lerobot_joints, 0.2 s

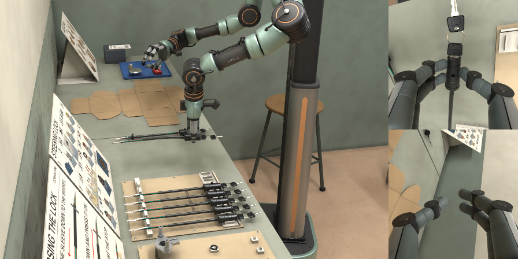R joints 0 0 75 85 -60 -108, 508 -39 199, 47 86 -21, -1 24 97, 16, tips 0 -17 145, 12 16 147, -12 16 147. L joints -27 51 92 62 -64 -88, 287 454 103, 2 -20 -98, -10 98 -20, 15, tips 0 17 145, 12 -16 147, -12 -16 146. Torso joints 931. Base. Camera 174 1969 804, 7 -91 -41, -100 -8 1
{"right_j1.pos": 0.2, "right_j2.pos": 0.4, "right_j3.pos": 74.6, "right_j4.pos": 85.1, "right_j5.pos": -59.7, "right_j6.pos": -107.9, "right_grip.pos": 13, "right_thumb_x.pos": 0.0, "right_thumb_y.pos": -16.8, "right_thumb_z.pos": 145.1, "right_index_x.pos": 11.5, "right_index_y.pos": 15.9, "right_index_z.pos": 146.7, "right_middle_x.pos": -11.5, "right_middle_y.pos": 16.4, "right_middle_z.pos": 146.5, "left_j1.pos": -27.1, "left_j2.pos": 50.8, "left_j3.pos": 92.5, "left_j4.pos": 62.5, "left_j5.pos": -63.5, "left_j6.pos": -87.6, "left_grip.pos": 12, "left_thumb_x.pos": 0.0, "left_thumb_y.pos": 16.5, "left_thumb_z.pos": 144.9, "left_index_x.pos": 11.5, "left_index_y.pos": -15.6, "left_index_z.pos": 146.5, "left_middle_x.pos": -11.5, "left_middle_y.pos": -15.8, "left_middle_z.pos": 146.2, "t1.pos": 931.4, "forward.pos": 0.0, "left.pos": 0.0, "turn_left.pos": 0.0}

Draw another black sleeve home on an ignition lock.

{"right_j1.pos": 0.1, "right_j2.pos": 0.5, "right_j3.pos": 74.7, "right_j4.pos": 85.2, "right_j5.pos": -59.7, "right_j6.pos": -107.8, "right_grip.pos": 12, "right_thumb_x.pos": 0.0, "right_thumb_y.pos": -17.4, "right_thumb_z.pos": 145.5, "right_index_x.pos": 11.5, "right_index_y.pos": 15.8, "right_index_z.pos": 146.8, "right_middle_x.pos": -11.5, "right_middle_y.pos": 16.0, "right_middle_z.pos": 146.4, "left_j1.pos": -31.8, "left_j2.pos": 56.4, "left_j3.pos": 89.0, "left_j4.pos": 65.1, "left_j5.pos": -56.9, "left_j6.pos": -85.1, "left_grip.pos": 0, "left_thumb_x.pos": 0.0, "left_thumb_y.pos": -6.6, "left_thumb_z.pos": 133.8, "left_index_x.pos": 11.5, "left_index_y.pos": 3.6, "left_index_z.pos": 138.8, "left_middle_x.pos": -11.5, "left_middle_y.pos": 2.6, "left_middle_z.pos": 138.1, "t1.pos": 931.5, "forward.pos": 0.0, "left.pos": 0.1, "turn_left.pos": 0.0}
